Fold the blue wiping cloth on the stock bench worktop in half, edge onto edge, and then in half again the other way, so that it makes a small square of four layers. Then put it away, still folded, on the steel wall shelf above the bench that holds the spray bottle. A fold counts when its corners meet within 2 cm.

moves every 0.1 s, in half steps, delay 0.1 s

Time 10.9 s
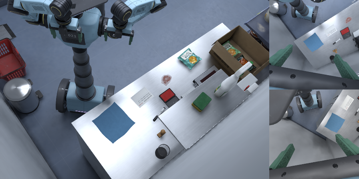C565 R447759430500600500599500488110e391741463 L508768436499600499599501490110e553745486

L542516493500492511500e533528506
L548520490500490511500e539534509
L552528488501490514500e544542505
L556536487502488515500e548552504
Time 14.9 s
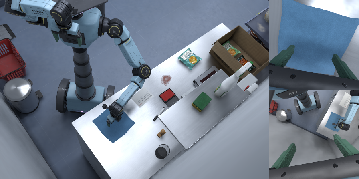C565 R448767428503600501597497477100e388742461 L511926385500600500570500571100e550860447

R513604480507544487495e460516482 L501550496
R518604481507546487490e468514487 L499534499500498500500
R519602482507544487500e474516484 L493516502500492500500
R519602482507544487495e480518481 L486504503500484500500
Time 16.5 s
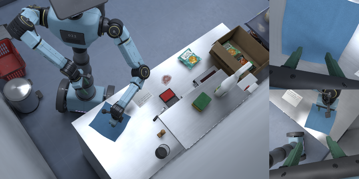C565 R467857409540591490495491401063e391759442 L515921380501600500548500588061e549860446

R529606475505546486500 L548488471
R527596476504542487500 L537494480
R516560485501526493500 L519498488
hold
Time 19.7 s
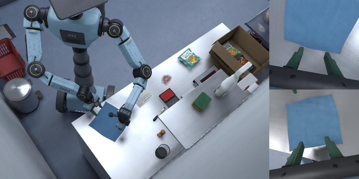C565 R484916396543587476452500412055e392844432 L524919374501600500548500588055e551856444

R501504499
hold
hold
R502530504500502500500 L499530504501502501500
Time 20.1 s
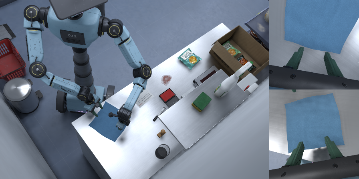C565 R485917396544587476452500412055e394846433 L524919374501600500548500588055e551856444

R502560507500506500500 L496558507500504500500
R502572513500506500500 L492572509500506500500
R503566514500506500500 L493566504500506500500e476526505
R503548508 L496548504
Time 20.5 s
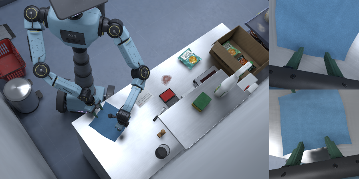C565 R485929398543587475449500414055e397851437 L523931376500600500551500586055e548859444

R502528504500500500490 L499528501500502500490
R500512500500500500500 L501512499
R500506500500500500480 L500506500500500500480
L501504501
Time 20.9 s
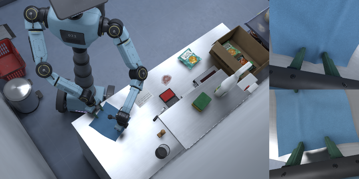C565 R486934399543587474448500414055e400855439 L523936376500600500552500585038e545862444

R500502500500500500490 L501502501500500500490
R500504500500500500490
R500504500500500500490 L500504500500500500490
R500504500500500500490 L500502500
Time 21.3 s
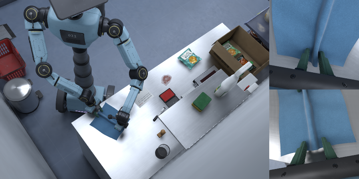C565 R486934399543586474449500414033e400855439 L523936376500600500552500586018e545862444

R500504500501500501490 L501502501500500500492
R500504500501500501490
R499504499500502500490
R499504499500500500490 L500502500
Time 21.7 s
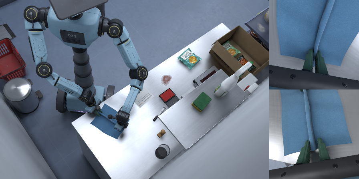C565 R486934399543587474449500414013e400855439 L523936376500600500552500586008e546862445

R500502500501500501494
R500500500501500501495 L500500500
R500496500 L499494499
R497478497 L498476496
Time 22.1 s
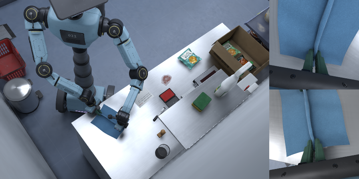C565 R486934399543587474449500414007e400855439 L523936376500600500552500586008e546862445

R495456490e482472481 L497456492
R487436479e471460473 L489436482
R480424468e466456471 L482424470
R471424454e468456473 L471424454
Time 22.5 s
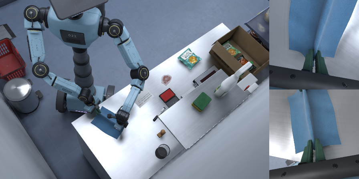C565 R484924396543587474448500414007e396850436 L521925373500600500552500586008e547859443

R465434443e472458477 L464432445
R462448435 L458444439
R462460432 L458456436
R465474440 L464470442
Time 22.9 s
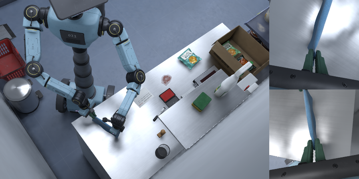C565 R476910383543587474449500414007e390841431 L513911361500600500552500586008e540854433

R473484456 L473482453
R485490475 L483492474
hold
hold
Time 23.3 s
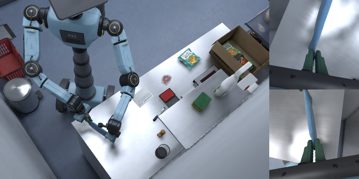C565 R471907375543587475449500414007e389839430 L508908353500600500552499586008e529848424

hold
hold
hold
R500500500
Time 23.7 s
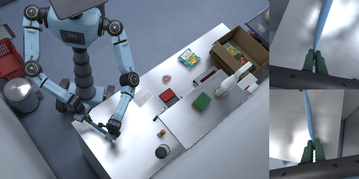C565 R472907375543587474448500414007e389839430 L508908353500600500552500586008e529848424

hold
hold
hold
hold
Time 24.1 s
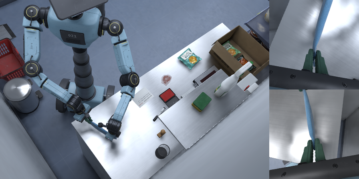C565 R472907375543587474449500414007e389839430 L508908353500600500552500586008e530849424

hold
R506512505497500500500 L504512504499500501500
R512524514496500502500 L509524514496500502500
R518530528496500502500 L517530526494500503500
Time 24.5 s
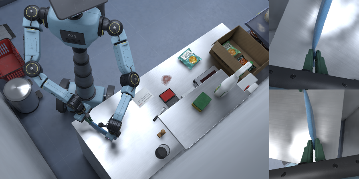C565 R472909376542587473449499414007e389839430 L509909354500600499552501586008e530849425

R524528539494500503500 L523530537494500503500
R529522546 L527524544497500503500e547528546
R530514547497500503500 L529516546497500503500
R529512548 L530510547
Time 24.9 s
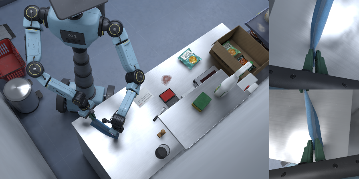C565 R478914384541586471449495414007e391842431 L514915362498600496552505585008e539855433

R529510551499500501500 L531508548499500501500
R529510551496500502500 L529510548497500503500
R529514548 L527516547
R526522546499500501500 L528522543499500501500
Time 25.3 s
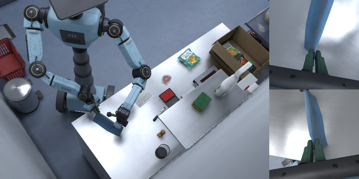C565 R484916395540586468449492415007e394845432 L520917372497600494552507585008e550857443

R524528542499500501500 L526528540499500501500
R523534540497500503500 L524532539497500503500
R523538537 L523536540
R522540535 L523538537
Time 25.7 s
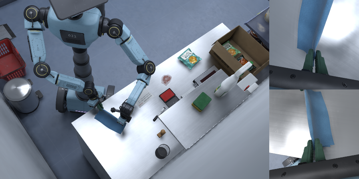C565 R489923404538586467449491415007e398849436 L526923381495600492551509585008e557857452

R520540532497500500500 L521540533e513508534
R517536526 L518536525
R512528519 L512528519500500500500
R506514511 L506514511
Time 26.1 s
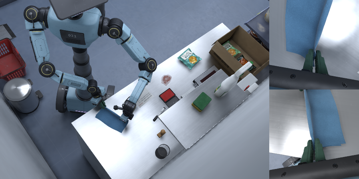C565 R493931410538586466449489415007e403855440 L530931388495600492551510585008e560859459

hold
R500500500
hold
R500500500500500500504 L500500500499500499504
R503498503 L501500501
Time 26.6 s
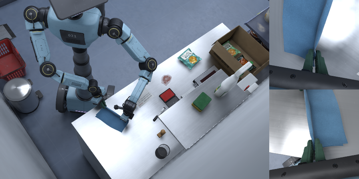C565 R494932411538586466449489415007e404856441 L530932389495600492551510585008e561859460

R503496506500500500511 L503498506500500500511
R504494507 L504498507
R504492507 L506494508
R512476514e505486491 L508482512
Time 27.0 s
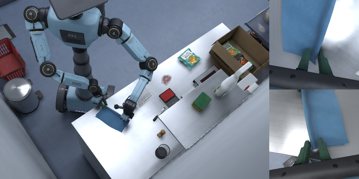C565 R494931412538586466449489415022e405856441 L531932390496600491551510585022e562858461

R514456524 L511468518500498500500
R501432534 L509452517501484501500
R484414540 L505442510501468501506
R463412542 L499440499504456501500
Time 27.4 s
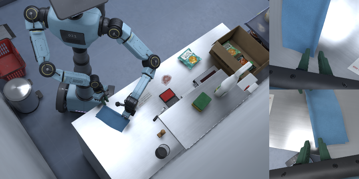C565 R496922417538586466449489415022e403852439 L533926393496600491547510588022e566854463

R445418542 L496448493506448500505
R428428534 L493464490504442501500
R417434524e423462477 L490482493504442501505
R413446517 L484494493504442501500
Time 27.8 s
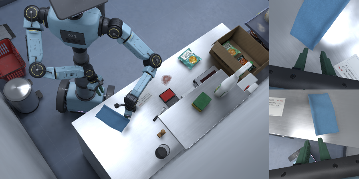C565 R485904426539586466449489415022e390846433 L532915392498600493511508599033e567852462

R408454510 L477498495504442501505e473528488
R401460506 L469498495504442501500e467532488
R397462505 L459500497504444501505
R397466502 L450500498503444500500
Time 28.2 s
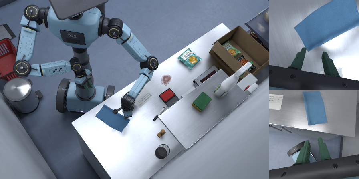C565 R465893429539586466449489415022e371839431 L527914391499600496468504595043e562858460

R398470498 L446498499504442498505
R396476494e392458536 L439498501504442501500
R394478491 L436498501504444501500
R392482487 L443500502504454501500e469512477
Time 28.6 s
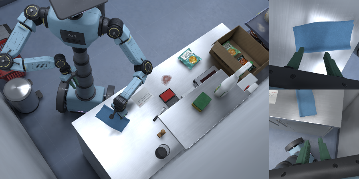C565 R443886428539586466449489415022e348831437 L515913391500600498431501573053e553864456

R395486481 L456500503503466500500e487496479
R396490477 L479500502500480500500e495496487
R400492475 L493500502500494500505
R416496479
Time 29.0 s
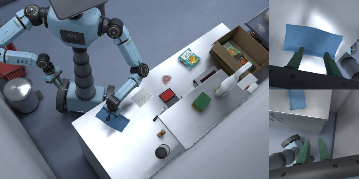C565 R420883424538586466449489415022e326822452 L506913391500600500415500552053e548866452

R438500481 L500500500500500500497
R466502487
hold
hold
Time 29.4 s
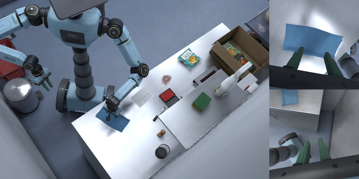C565 R406883421539586466449489415022e316818464 L506913391500600500414500552055e548866452

hold
hold
hold
L503526500
L504552501
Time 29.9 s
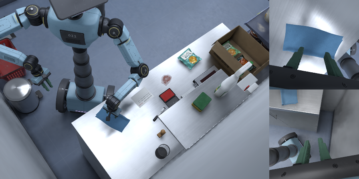C565 R406883421538586466449489415022e316818464 L506913391500600500414500552055e548866452

L506562503
L507560498500498500500
L506562500
L506560503499498501500
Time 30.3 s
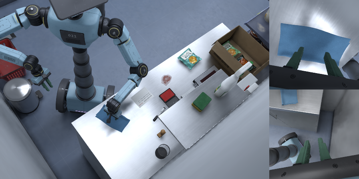C565 R406883421538586466449489415022e317818464 L507926391500600501414500551055e547868454

L504544501
L503526500500500500492
L501514499
L503506500500500500492
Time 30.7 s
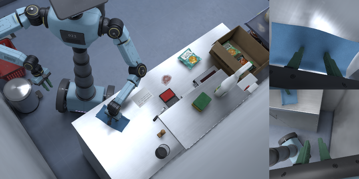C565 R406883421538586466449489415022e317818464 L508935391500600501414499551047e545870455

hold
L503504503500500500490
hold
L500506503500500500492
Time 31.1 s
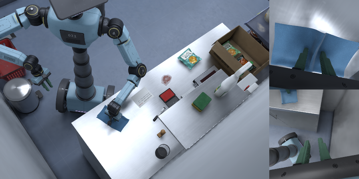C565 R406883421538586466449489415022e317818464 L508936391500600500414500551029e545870455

L500504503
L500504503501500499490
hold
L500506503500500500496
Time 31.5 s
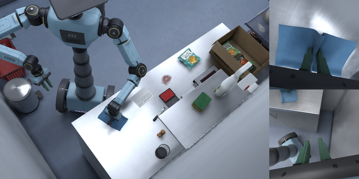C565 R406883421538586466449489415022e316818464 L508936391500600500414500551012e545870455

hold
L503504503
hold
hold
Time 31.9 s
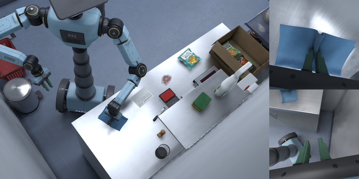C565 R406883421538586466449489415022e317818464 L508936391500600500414500551009e545870456

hold
L501498501
L501482501
L504462498
L511442491e511486494
L518428487e514482491
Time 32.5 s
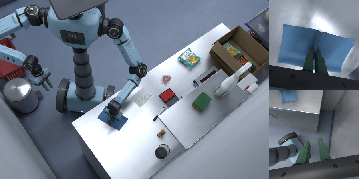C565 R406883420538586466449489415022e316818464 L509932391500600500414500551007e547869455

R500500500 L528428485
L536434482
L544440476
L550448470
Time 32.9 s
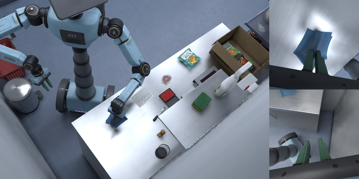C565 R406883421538586466449489415022e317818464 L514917388500600500414500551007e551864453

L546464471
L536478479
L521490489
hold
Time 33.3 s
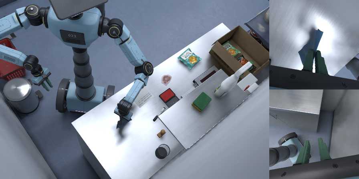C565 R406883420538586466449489415022e317818464 L524908383500600500414500551007e555859451

hold
hold
hold
hold
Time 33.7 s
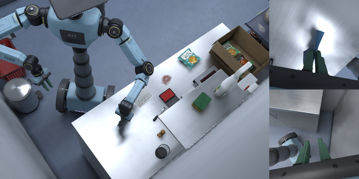C565 R406883421538586466449489415022e317818464 L525908382500600500414500551007e555858450

hold
hold
hold
hold
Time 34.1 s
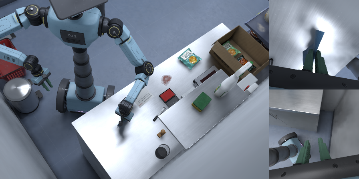C565 R406883421538586466449489415022e317818464 L525908382500600500414500551007e555858450

hold
hold
hold
hold
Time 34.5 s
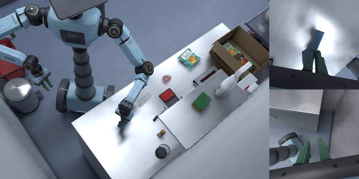C565 R406883421538586466449489415022e317818464 L525908382500600500414500551007e555858450

hold
hold
hold
hold
